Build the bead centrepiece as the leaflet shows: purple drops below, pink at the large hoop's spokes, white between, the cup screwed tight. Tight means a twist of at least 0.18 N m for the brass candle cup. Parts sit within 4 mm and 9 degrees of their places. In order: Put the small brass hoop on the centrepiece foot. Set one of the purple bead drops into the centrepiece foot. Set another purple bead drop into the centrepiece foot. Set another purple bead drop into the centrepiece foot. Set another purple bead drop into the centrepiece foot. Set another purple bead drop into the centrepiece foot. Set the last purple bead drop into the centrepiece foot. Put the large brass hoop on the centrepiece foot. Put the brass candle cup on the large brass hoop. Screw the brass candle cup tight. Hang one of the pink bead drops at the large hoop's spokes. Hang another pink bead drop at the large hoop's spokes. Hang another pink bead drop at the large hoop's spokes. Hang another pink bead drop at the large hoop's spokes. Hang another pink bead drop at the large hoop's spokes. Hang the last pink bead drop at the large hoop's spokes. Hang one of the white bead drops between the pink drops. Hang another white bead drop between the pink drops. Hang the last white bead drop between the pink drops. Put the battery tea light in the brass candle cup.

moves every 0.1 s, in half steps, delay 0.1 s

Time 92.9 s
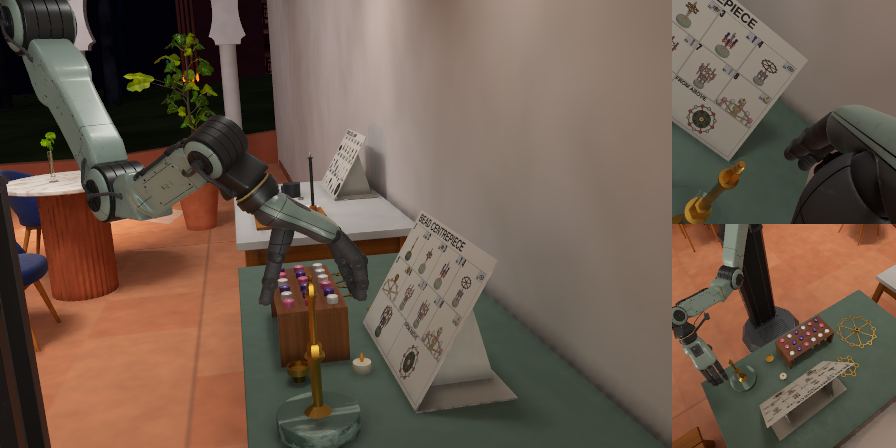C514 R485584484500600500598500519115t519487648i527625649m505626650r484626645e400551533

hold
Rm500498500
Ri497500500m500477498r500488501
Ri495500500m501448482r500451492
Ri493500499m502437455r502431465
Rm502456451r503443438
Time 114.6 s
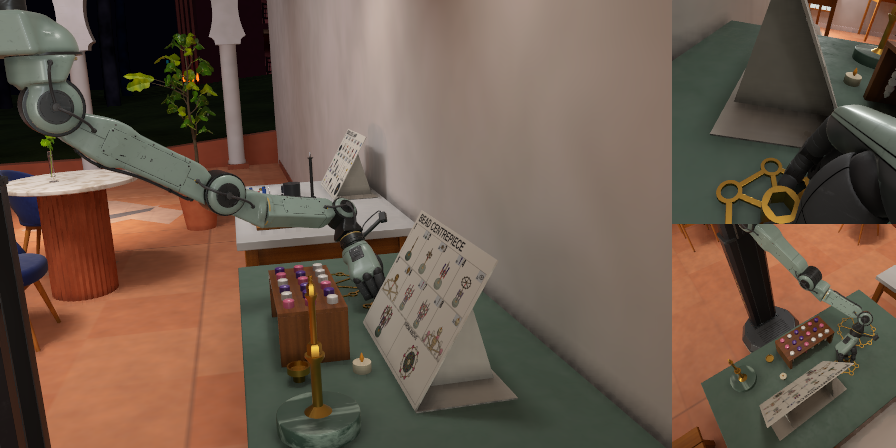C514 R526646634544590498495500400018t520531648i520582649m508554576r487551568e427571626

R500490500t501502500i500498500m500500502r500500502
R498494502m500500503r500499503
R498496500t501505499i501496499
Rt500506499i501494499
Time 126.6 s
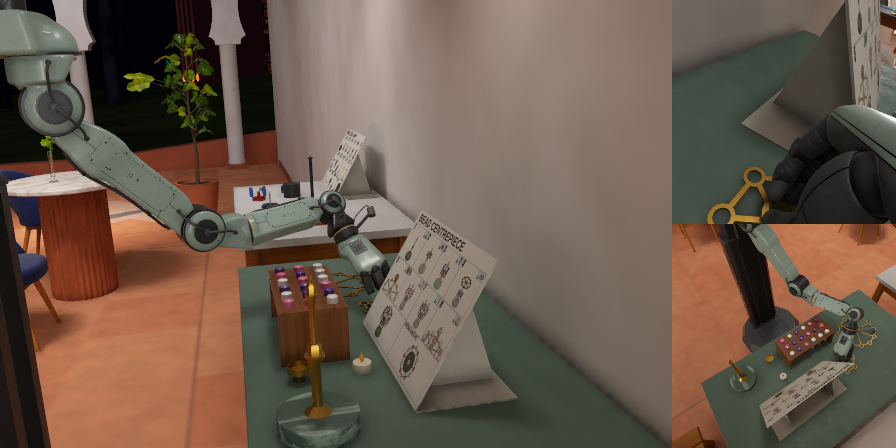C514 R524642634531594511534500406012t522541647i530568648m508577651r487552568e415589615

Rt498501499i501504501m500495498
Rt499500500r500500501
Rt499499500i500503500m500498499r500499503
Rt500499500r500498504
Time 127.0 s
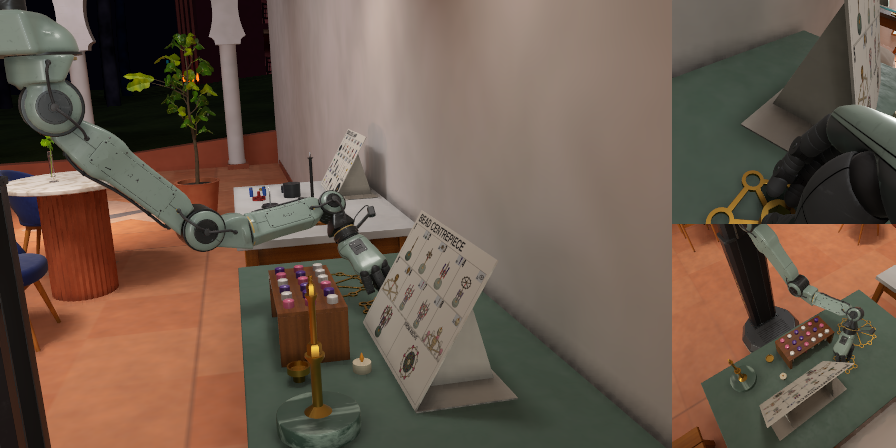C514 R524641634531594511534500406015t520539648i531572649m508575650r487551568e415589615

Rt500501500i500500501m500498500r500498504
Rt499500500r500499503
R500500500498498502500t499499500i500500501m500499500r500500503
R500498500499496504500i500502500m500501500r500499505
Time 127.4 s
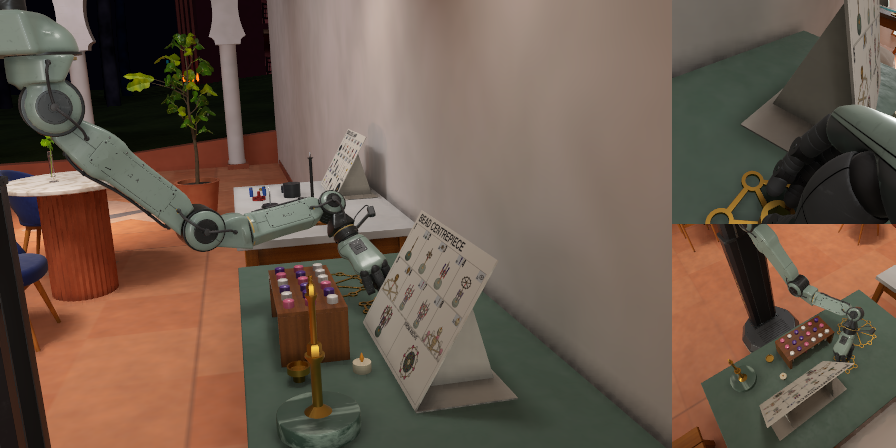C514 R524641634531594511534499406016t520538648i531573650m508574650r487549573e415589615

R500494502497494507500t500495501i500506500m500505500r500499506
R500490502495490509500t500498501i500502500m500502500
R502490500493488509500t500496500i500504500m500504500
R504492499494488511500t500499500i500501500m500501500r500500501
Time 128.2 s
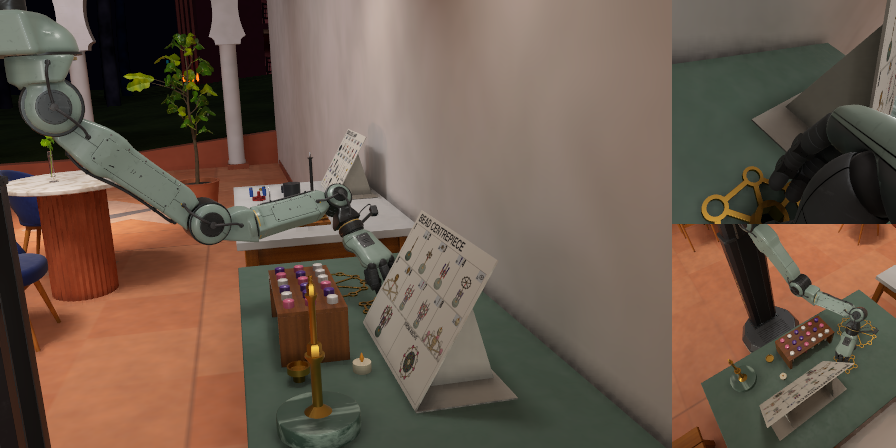C514 R523640634515599506550498413029t519532649i531580650m508581650r487548580e419585616

R499504504490486512500t500496500i500504500m500503500
R501508504489486510500t500494500i500506500m500506500
R500508502493486507500t500492500i500508500m500508500
R500508500495488507500
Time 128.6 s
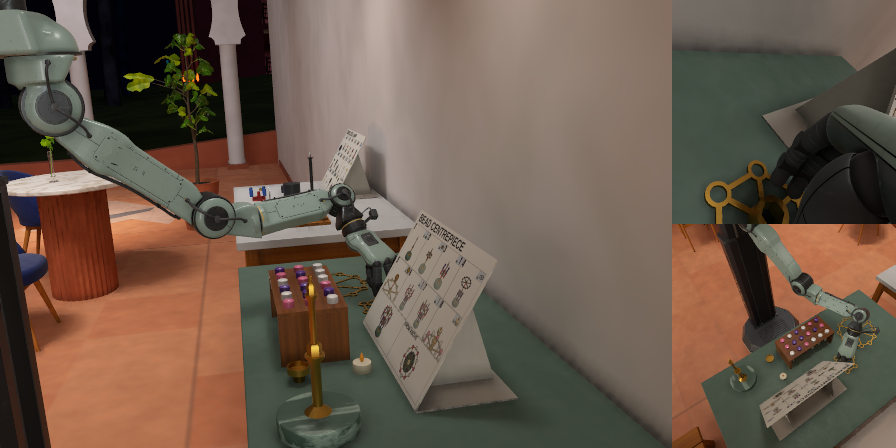C514 R523641635507600499559496419040t519526649i531586650m508586650r487548580e421582618

R500510500495494505500
R502506500496496503500
R500504500
hold
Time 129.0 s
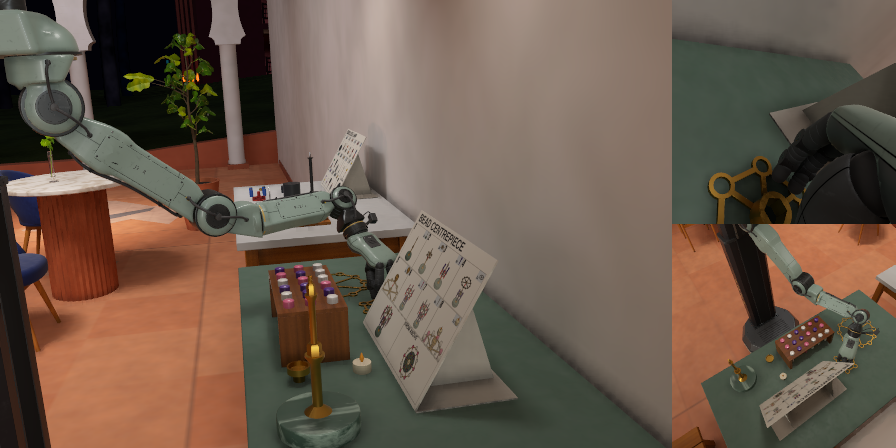C514 R523643635503600496563495423049t519522649i531590650m508590650r487548580e422581618

hold
R500500500
R500502500t500502500i500498500m500498500
R500506500
R500508500i500498500
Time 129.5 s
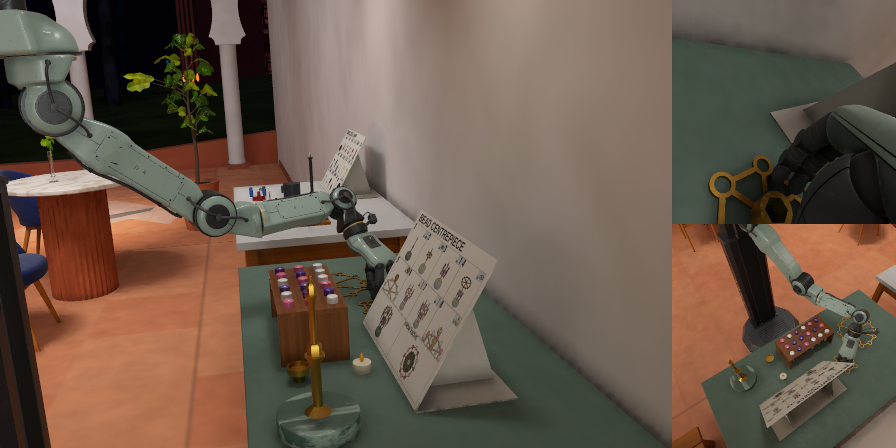C514 R523643635503600497563495423047t519523649i531589650m508589650r487548580e422581618

R500506500m500499500
R500504500
hold
hold
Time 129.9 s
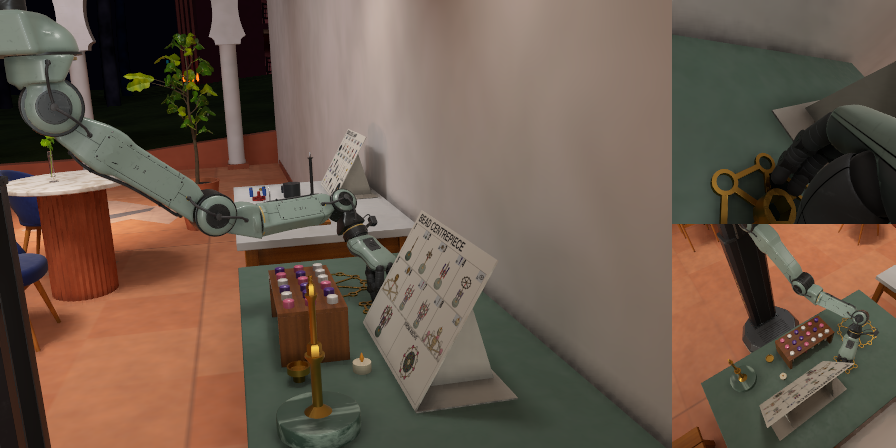C514 R523645635503600497563495423045t519524649i531588650m508588650r487548580e422581618

hold
Rt500504500i500496500m500496500
Rt500507500i500492500m500493500
Rt500510500i500490500m500490500
Rt501500500i500494500m500494500
Rt500498500i500495500m500495500
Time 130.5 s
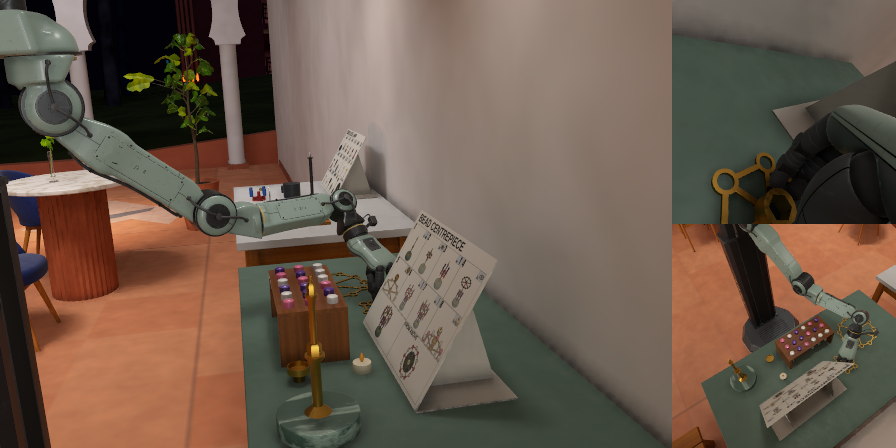C514 R523645635503600497563495423032t519530649i531580650m508581650r487548580e422581618

Rt501507498i500496498m500498498r500500499
Rt501516496i499493497m500495497r500500496
Rt502522494i499492497m500493496
Rt502519495r500500496
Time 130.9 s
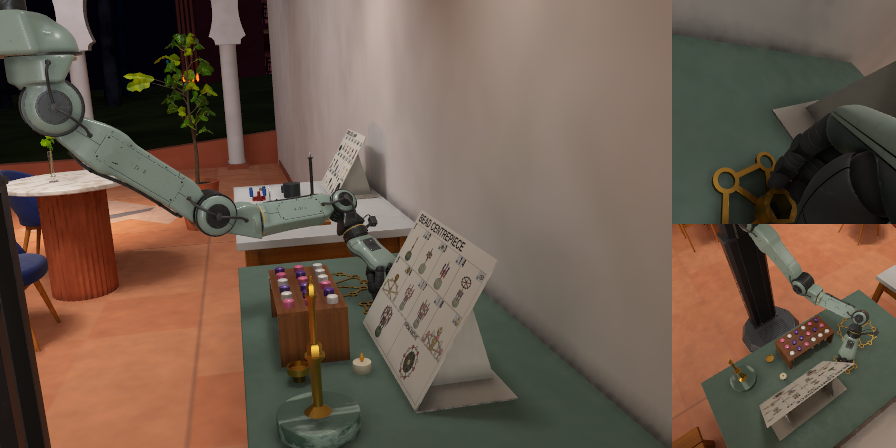C514 R523645635503600497563495423028t519531648i531578649m508578649r487548577e422581618

Ri499491498r500500497
Rr500500497
Rr500501497
hold
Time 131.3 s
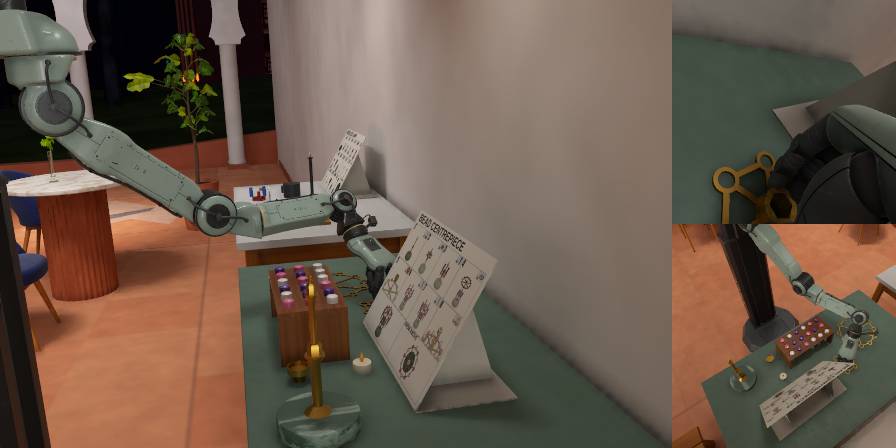C514 R523645635503600497563495423027t520531648i531578650m508578649r487548573e422581618

Rr500501497
hold
R500496500r500501497
hold
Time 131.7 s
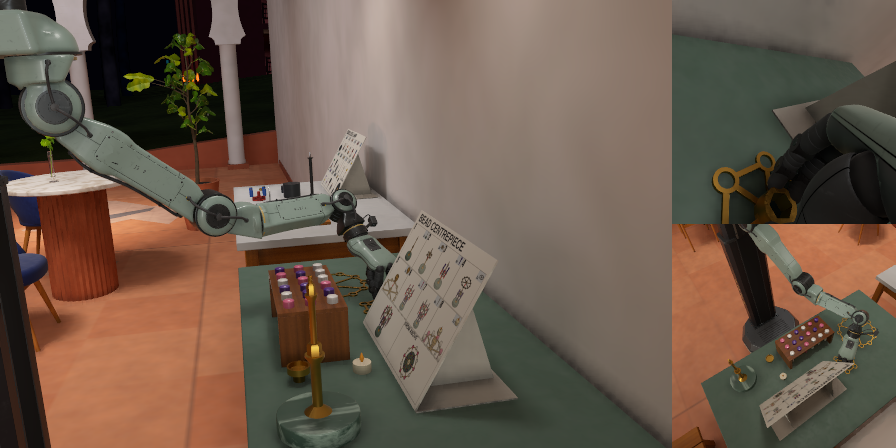C514 R523645635503600497563495423027t520531648i531578650m508578649r487550570e422581618

hold
Rm500493498r500501499
hold
hold
R500496500
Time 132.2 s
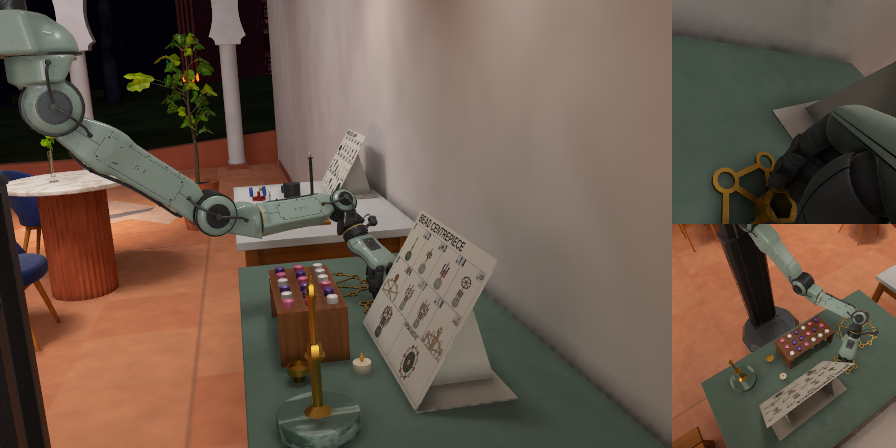C514 R523645635503600497563495423027t520532648i531578650m508578649r487551568e422581618

R500494500
R500490500
R500488500
R500488500
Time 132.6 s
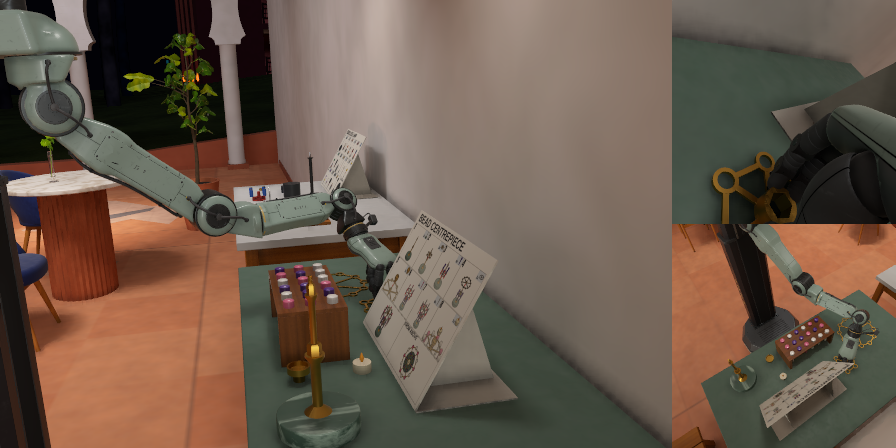C514 R523644635503600497563495423027t520532648i531578650m508578649r487551567e422581618

R500486500
R500488500
R500492500
hold
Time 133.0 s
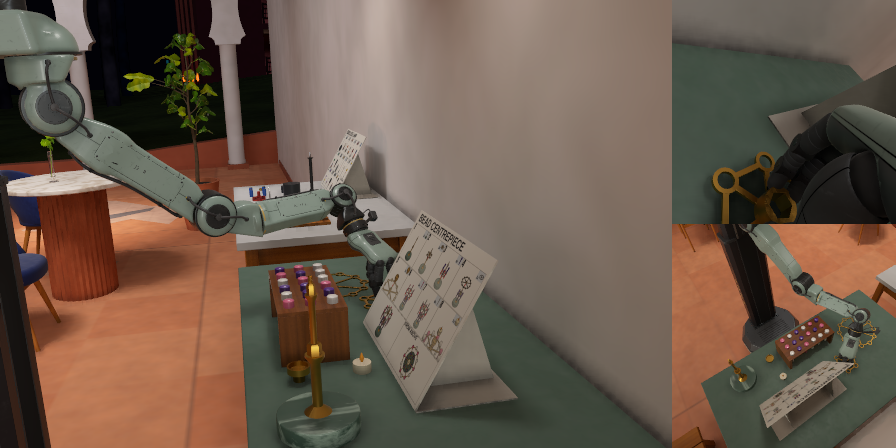C514 R523641635503600497563495423027t520532648i531578650m508578649r487551567e422581618

hold
hold
R500496500
R500486500e500488500
R500474500e500474500
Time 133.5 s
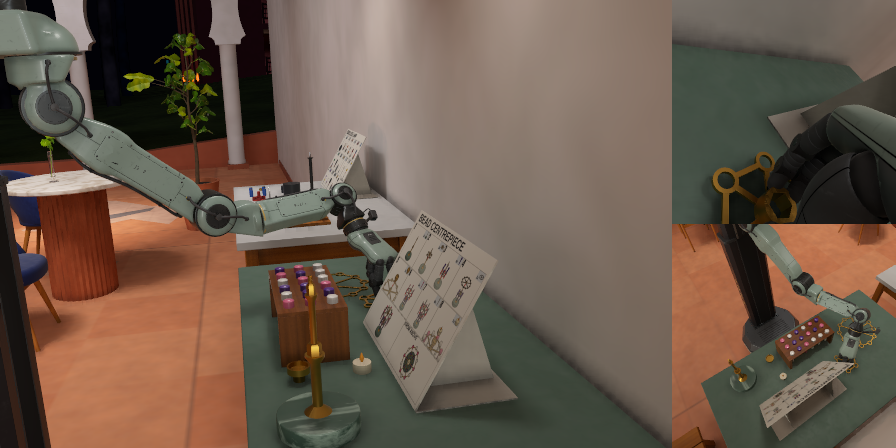C514 R523641635503600497563495423027t520532648i531578650m508578649r487551567e422581618

R500462498e500464500
R500452498e500460500
R500446500e500460500
R500452500e500462500
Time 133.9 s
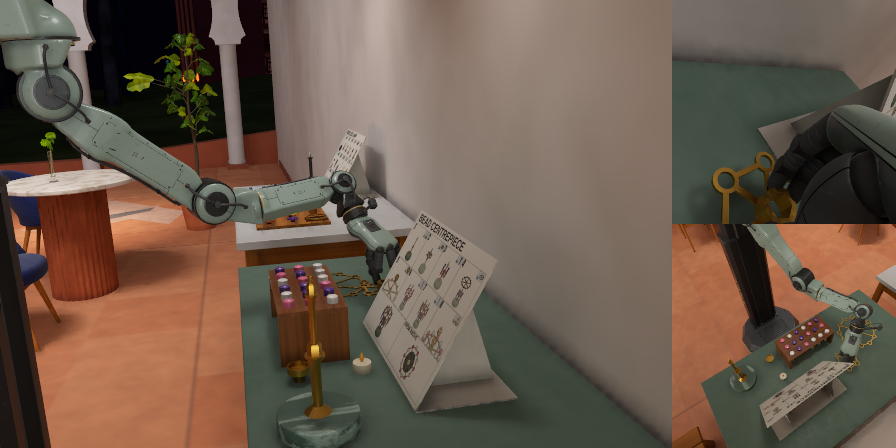C514 R523631635503600497563495423027t520532648i531578650m508578649r487551567e422574618

R498460500e500462500
R498460500e500460500
R500458500e500458500
R500458500e500458500
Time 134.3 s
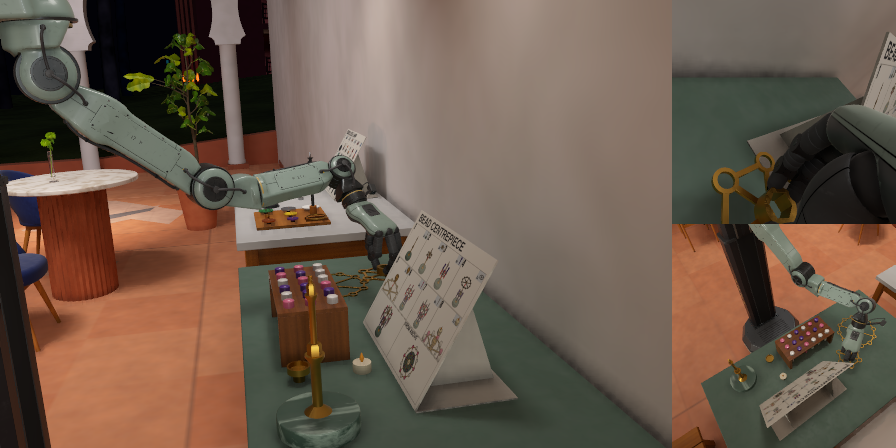C514 R523622635503600497563495423027t520532648i531578650m508578649r487551567e422565618

R500458500t503518496i498490497e500458500
R500460500e500458500
R500458500e500458500
R500456500e500458500
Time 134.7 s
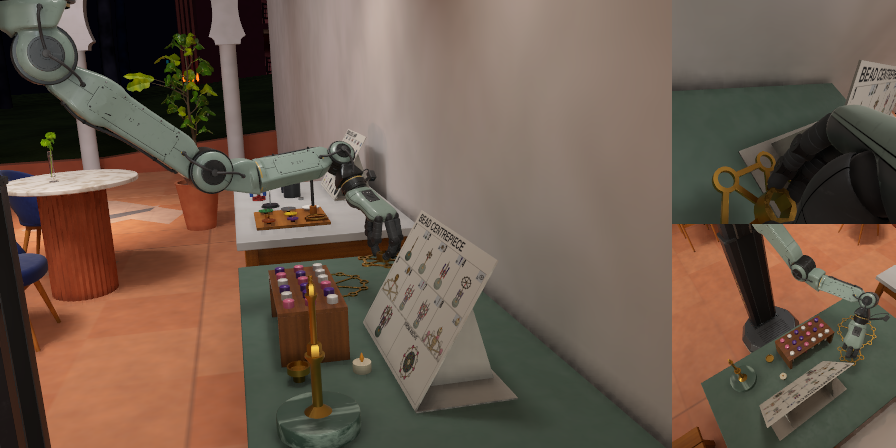C514 R523613635503600497563495423027t520532648i531578650m508578649r487551567e422556618

R500456500e500458500
R500458500e500460500
R500462500e500462500
R500470498e500462500
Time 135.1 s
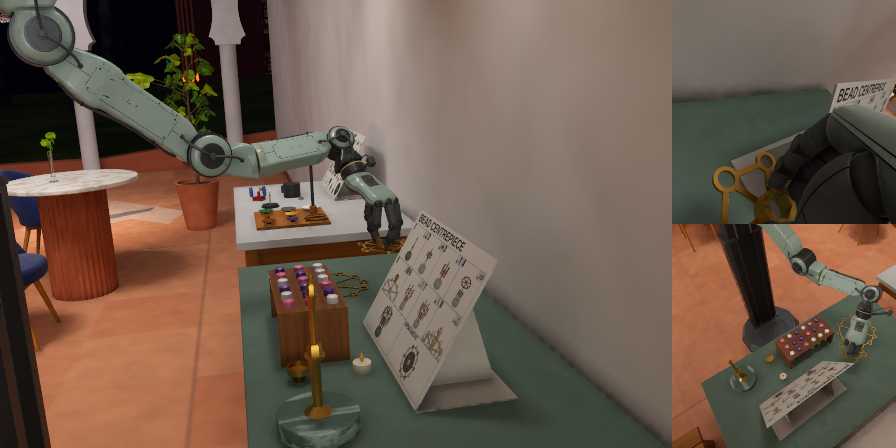C514 R523604635503600497563495423027t520532648i531578650m508578649r487551567e422546618

R500484498e500472500
R498494500
hold
hold
